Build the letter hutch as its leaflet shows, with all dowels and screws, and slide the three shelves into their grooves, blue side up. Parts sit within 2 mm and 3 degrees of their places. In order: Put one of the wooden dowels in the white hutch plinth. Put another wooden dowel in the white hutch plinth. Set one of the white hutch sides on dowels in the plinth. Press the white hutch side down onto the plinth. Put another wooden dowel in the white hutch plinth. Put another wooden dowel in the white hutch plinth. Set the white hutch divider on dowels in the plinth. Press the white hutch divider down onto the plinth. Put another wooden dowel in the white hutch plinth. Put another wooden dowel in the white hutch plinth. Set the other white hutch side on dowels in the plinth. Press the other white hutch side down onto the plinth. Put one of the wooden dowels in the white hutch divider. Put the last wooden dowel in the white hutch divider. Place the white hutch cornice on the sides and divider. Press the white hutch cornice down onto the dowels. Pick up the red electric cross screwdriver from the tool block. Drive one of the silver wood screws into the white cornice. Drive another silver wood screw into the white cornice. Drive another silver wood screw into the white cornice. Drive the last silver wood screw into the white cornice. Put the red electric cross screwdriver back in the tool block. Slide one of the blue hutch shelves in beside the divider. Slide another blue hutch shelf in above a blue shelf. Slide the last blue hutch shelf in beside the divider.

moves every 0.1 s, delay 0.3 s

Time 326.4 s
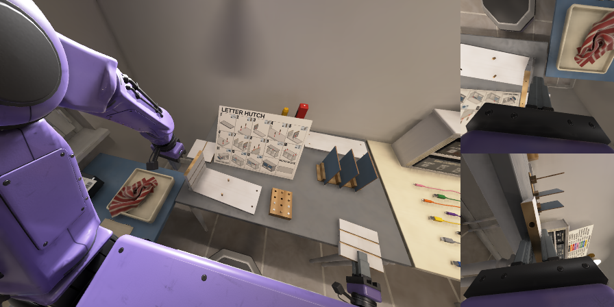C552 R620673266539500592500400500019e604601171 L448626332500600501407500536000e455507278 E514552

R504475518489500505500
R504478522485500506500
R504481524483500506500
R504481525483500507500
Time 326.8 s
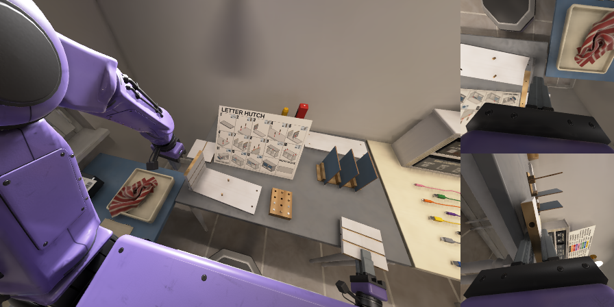C552 R621667267539505592502400505019e606594171 L448626332500600501407500536000e455507278 E514552

R504480525483500507500
R504479524483500507500
R504479524483500507500
R504480524483500508500
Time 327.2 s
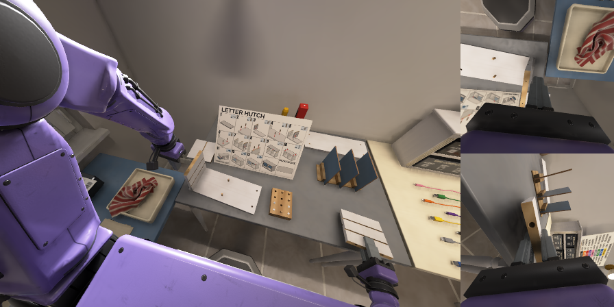C552 R623659277537531587512405529019e611580172 L448626332500600501407500536000e455507278 E514552

R504481525482500508500
R503482524482500507500
R498481522483499506500
R493481520483497505500
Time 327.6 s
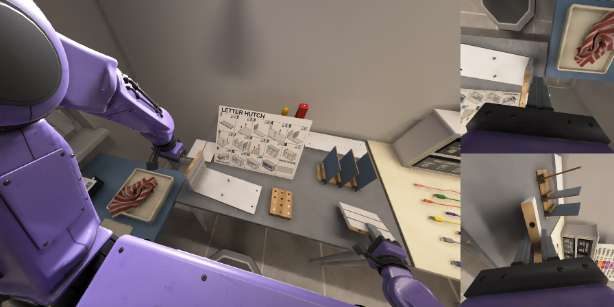C552 R625653285533551579520414548019e616571177 L448626332500600501407500536000e455507278 E514552

R484482516483495505500
R477485514483492504500
R472486511483491503500
R471486509483490503500
